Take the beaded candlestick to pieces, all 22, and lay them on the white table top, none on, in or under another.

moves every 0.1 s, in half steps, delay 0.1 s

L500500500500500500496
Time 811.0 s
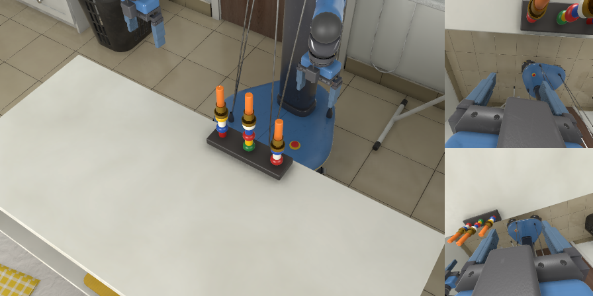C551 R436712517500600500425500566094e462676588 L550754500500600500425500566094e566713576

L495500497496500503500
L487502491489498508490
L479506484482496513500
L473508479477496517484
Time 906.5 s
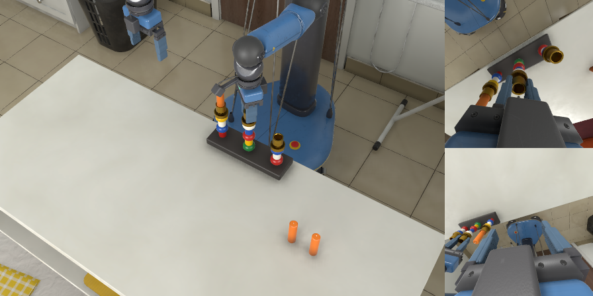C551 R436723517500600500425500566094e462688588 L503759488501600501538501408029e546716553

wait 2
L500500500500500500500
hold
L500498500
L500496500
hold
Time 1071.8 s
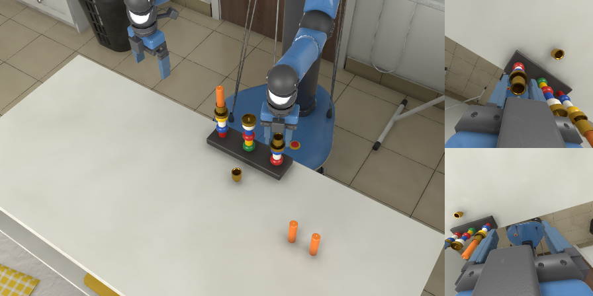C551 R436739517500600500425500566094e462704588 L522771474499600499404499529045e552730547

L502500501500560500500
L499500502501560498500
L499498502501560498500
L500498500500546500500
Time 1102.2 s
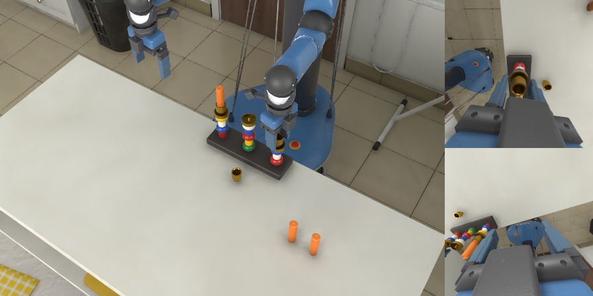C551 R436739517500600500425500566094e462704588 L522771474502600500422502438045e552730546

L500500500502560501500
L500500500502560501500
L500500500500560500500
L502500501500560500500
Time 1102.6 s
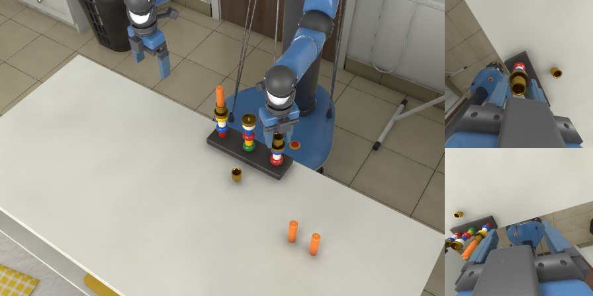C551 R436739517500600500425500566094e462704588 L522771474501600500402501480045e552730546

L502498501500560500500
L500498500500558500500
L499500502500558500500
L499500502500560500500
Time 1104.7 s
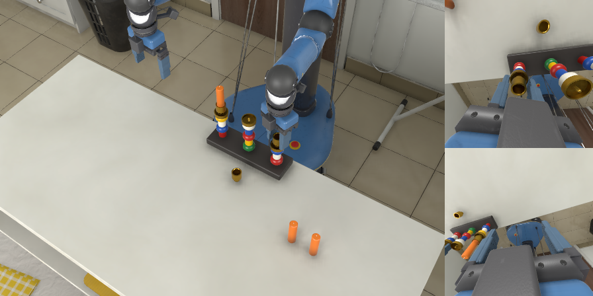C551 R436739517500600500425500566094e462704588 L522771474501600500439501579040e552730546

hold
L500500500500500500495
hold
L500498500500500500495
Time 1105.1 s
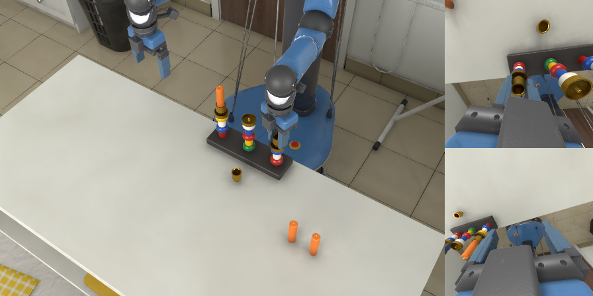C551 R436739517500600500425500566094e462704588 L522772474501600500439501579029e552730546

hold
hold
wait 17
L502498501498490499500
L502498501498460499500
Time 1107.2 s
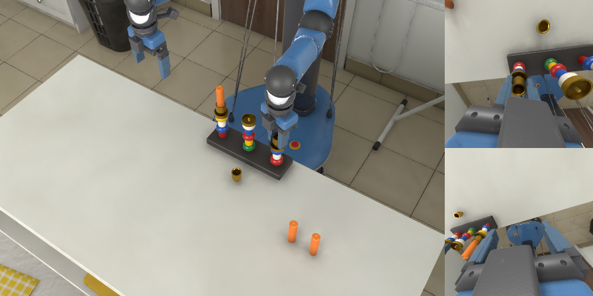C551 R436739517500600500425500566094e462704588 L522772474501600500436501577029e552730546

L502498501498434499500
L502498501498426499500
L502498501498424499500
L502498501498422499500
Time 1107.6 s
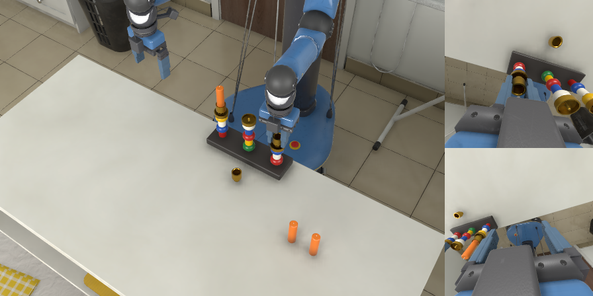C551 R436739516500600500425500566094e462704588 L522772474501600500406501533029e552730546

L502498501498422499500
L500498500498422499500
L500498500498422499500
L500498500498424499500
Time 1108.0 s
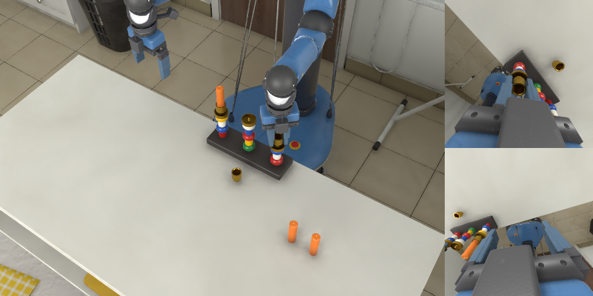C551 R436739517500600500425500566094e462704588 L522772474501600500404501473029e552730546

L502498501498424499500
L502498501498422499500
L502498501500422500500
L500498500500424500500
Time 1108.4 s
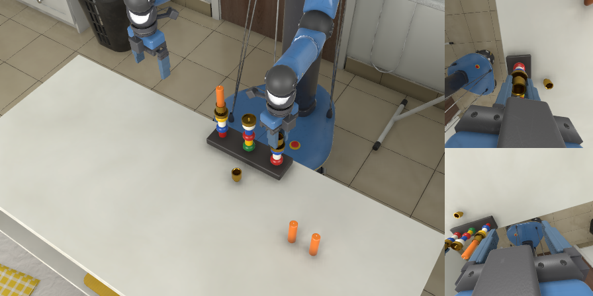C551 R436739517500600500425500566094e462704588 L522772474501600500435501424029e552730546

L500498500500424500500
L500498500500424500500
L500498500498422499500
L499498502498422499500
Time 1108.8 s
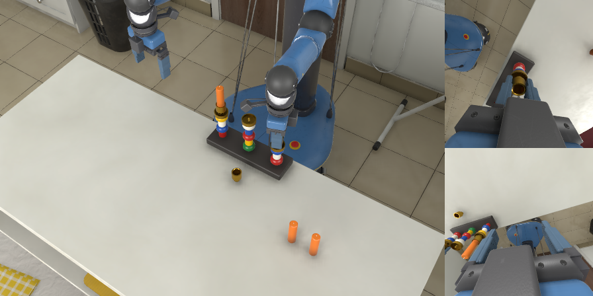C551 R436739517500600500425500566094e462704588 L522771474501600501490501401029e552730546

L499498502500424500500
L500498500500422500500
L500498500498422499500
L500498500498432499500
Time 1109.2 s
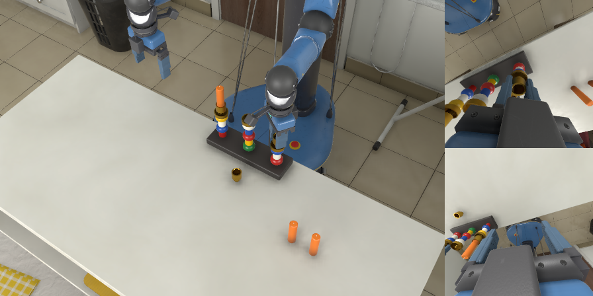C551 R436739517500600500425500566094e462704588 L522771475501600501548500412029e552730546

L500498500500464500500
L500498500500490500500
L500498500500498500505
hold
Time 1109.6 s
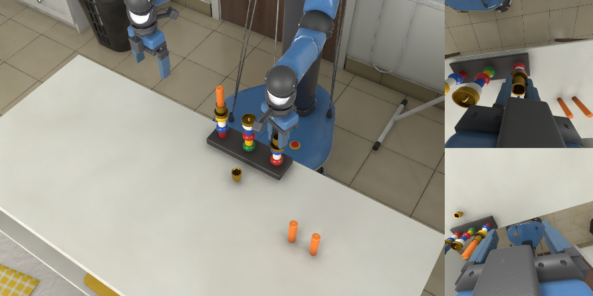C551 R436739517500600500425500566094e462704588 L522771475501600501562500421029e552730546

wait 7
L500496500
hold
L500500500
hold
hold
hold
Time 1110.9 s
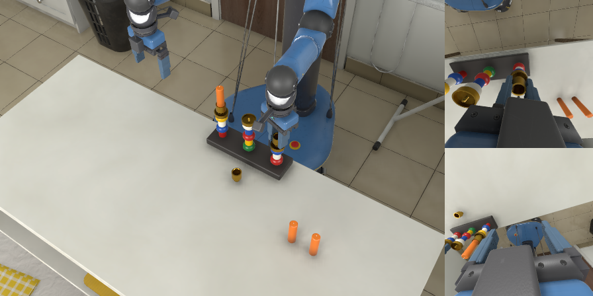C551 R436739517500600500425500566094e462704588 L522771475501600501561500421029e552730546

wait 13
L500500500500500500516
hold
hold
hold
hold
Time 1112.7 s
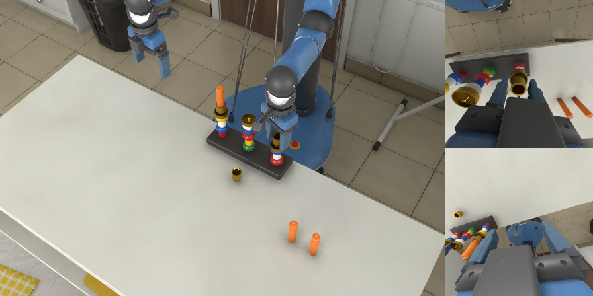C551 R436739517500600500425500566094e462704588 L522772474501600501561500421045e552730546

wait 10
L500498500
hold
hold
L502498501
hold
L499498502
hold
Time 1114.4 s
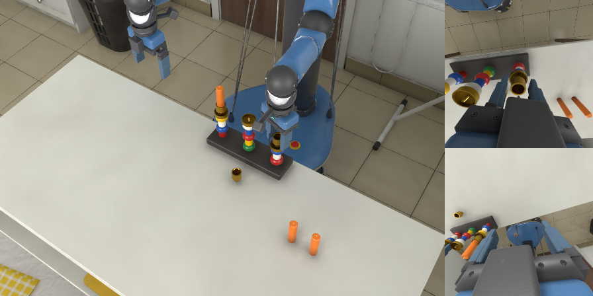C551 R436739517500600500425500566094e462704588 L522771475501600501561500421045e552730546

hold
hold
L500498500500514500500
L500498500500538500500
L502500501500554500500
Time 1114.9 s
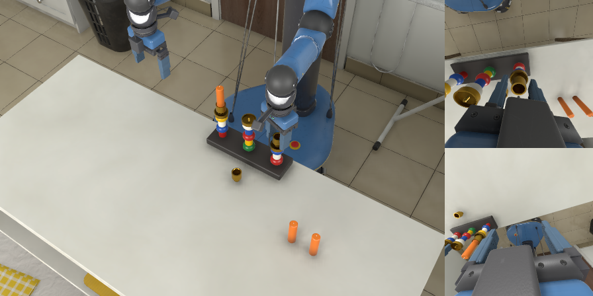C551 R436739517500600500425500566094e462704588 L522771475501600501554500416045e552730546

L502500501500560500500
L500500500500560500500
L500498500500560500500
L500498500502560501500
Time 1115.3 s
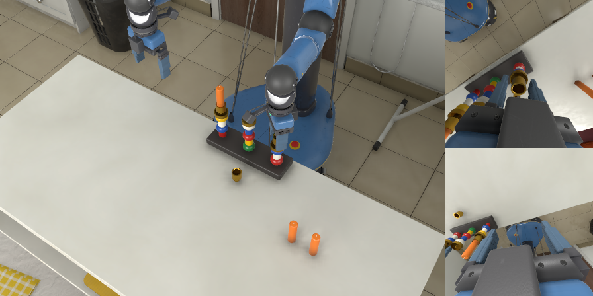C551 R436739517500600500425500566094e462704588 L522771475501600501512501401045e552730546

L500500500502560501500
L500500500500560500500
L500500500500560500500
L500498500500558500500
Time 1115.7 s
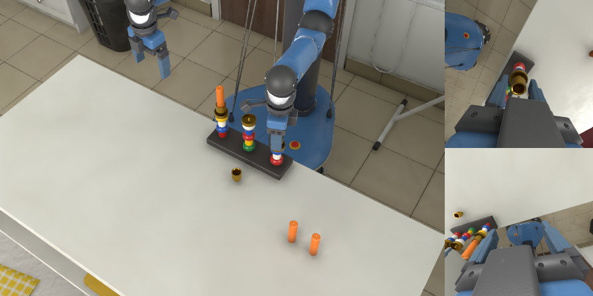C551 R436739517500600500425500566094e462704588 L522771474501600501465501406045e552730546

L500498500500558500500
L500500500501560498500
L500500500501560498500
L500498500500560500500
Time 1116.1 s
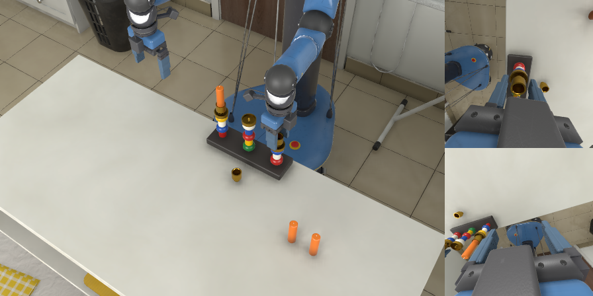C551 R436739517500600500425500566094e462704588 L522771474502600500427502431045e551730546

L502500501502560501500
L502500501502560501500
L500498500500560500500
L500498500500560500500
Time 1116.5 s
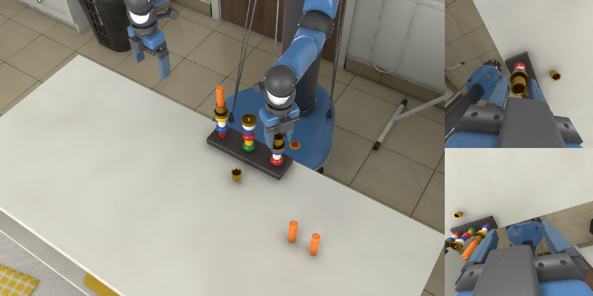C551 R436739517500600500425500566094e462704588 L522771474502600500404502472045e552730546

L499500502500560500500
L499500502500558500500
L500500500500558500500
L502500501502560501500
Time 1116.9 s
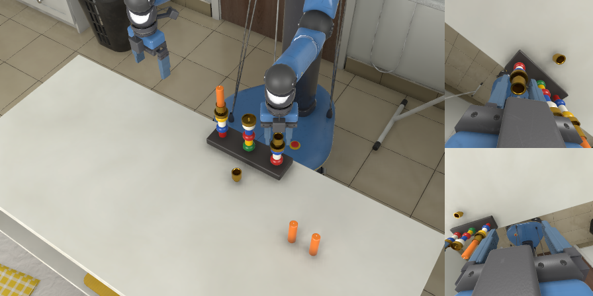C551 R436739517500600500425500566094e462704588 L522771474502600499402502517045e552730547

L502500501502560501500
L500500500500560500500
L500498500500560500500
L500498500500560500500
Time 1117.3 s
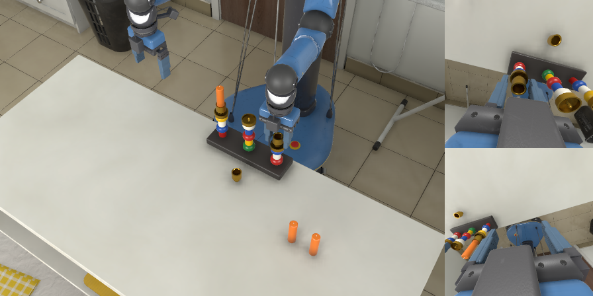C551 R436739517500600500425500566094e462704588 L522771474501600499420501560045e552730547

L500500500500546500500
L501500503500520500500
hold
hold
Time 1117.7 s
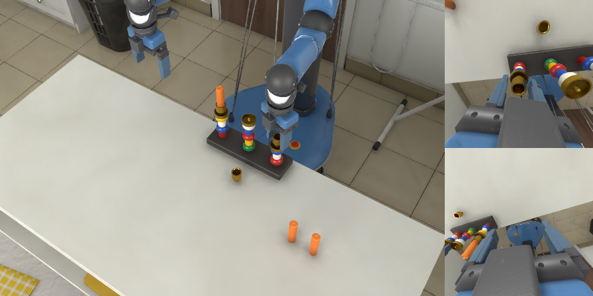C551 R436739517500600500425500566094e462704588 L522771474501600499439501579045e552730547

L500500500
hold
hold
hold
L500498500500500500495
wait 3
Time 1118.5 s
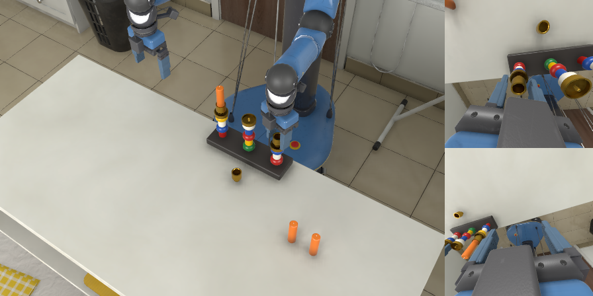C551 R436739517500600500425500566094e462704588 L522771474501600499438501579040e552730547

L500500500500500500495
hold
L500500500500500500495
hold
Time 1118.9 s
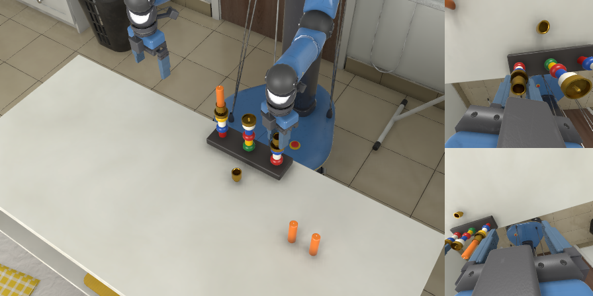C551 R436739517500600500425500566094e462704588 L522771474501600499438501579030e552730547

L500498500500500500495
hold
L500498500500500500495
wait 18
L500498500498482499500
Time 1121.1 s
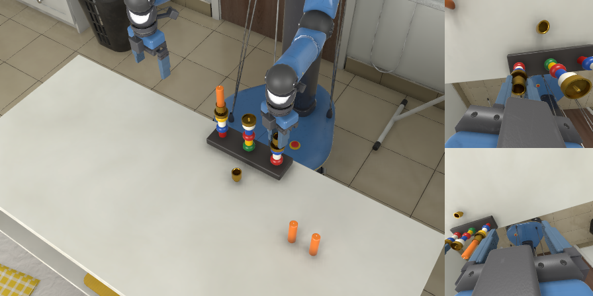C551 R436739517500600500425500566094e462704588 L522771474501600499438501579029e552730547

L500498500498450499500
L500498500498430499500
L500498500498424499500
L502498501498424499500
